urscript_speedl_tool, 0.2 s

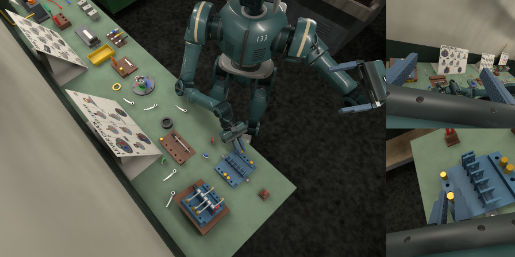R 144 1000 369, 40 64 -65, -85 0 -52, 13. L 359 560 378, -99 7 -12, -13 -22 97, 110. Base. Camera 1062, -7 90 44, 100 7 0

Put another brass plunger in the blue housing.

speedl(in_tool([-0.018, -0.001, 0.017, 0.00, 0.00, 0.00]), a=5) # right
rq_move(255) # right
speedl(in_tool([0.000, 0.000, 0.000, 0.00, 0.00, 0.00]), a=5) # left
rq_move(0) # left
set_base([0.000, 0.000, 0.00])
